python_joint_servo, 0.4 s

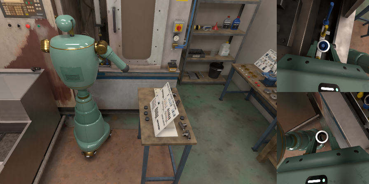R joints 6 43 -31 140 82 -97 11, 279 -121 1057, 15 52 -84, 96 -27 1, 38. L joints 58 -2 -49 47 -139 85 98, 554 -57 1035, 2 -55 -83, -100 -3 -1, 37. Torso joints 495. Base. Camera -1433 -505 1991, 79 -5 -61, -3 -100 3
right.servo_j([0.110, 0.752, -0.533, 2.441, 1.434, -1.695, 0.198])
right.gripper.move(0.038)
left.servo_j([1.020, -0.037, -0.855, 0.812, -2.432, 1.490, 1.712])
left.gripper.move(0.037)
torso.move(0.495)
base.move(0.000, 0.000, 0.000)

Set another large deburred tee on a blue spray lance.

right.servo_j([0.109, 0.755, -0.531, 2.445, 1.438, -1.694, 0.200])
right.gripper.move(0.000)
left.servo_j([1.008, -0.040, -0.854, 0.796, -2.427, 1.471, 1.701])
left.gripper.move(0.027)
